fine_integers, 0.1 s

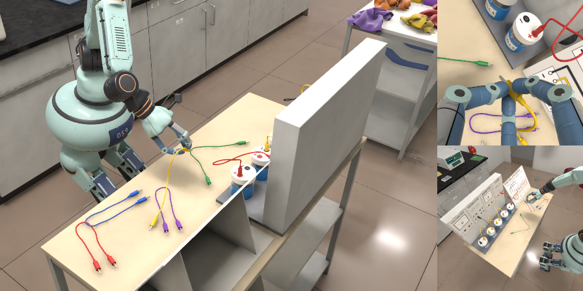R 458 -215 171, 63 25 -74, 43 -90 6, 8, tips 0 -10 143, 12 4 144, -12 5 144. Base. Camera 1028 -1092 984, -37 70 -61, 88 48 2
45836,-21513,17134,-27622,-6603,-10893,778,0,-1000,14302,1233,434,14408,-1178,451,14384,0,0,0

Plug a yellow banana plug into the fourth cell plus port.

45835,-21512,17133,-27619,-6656,-10880,0,0,-974,14289,621,306,14161,-589,317,14187,-1,2,0
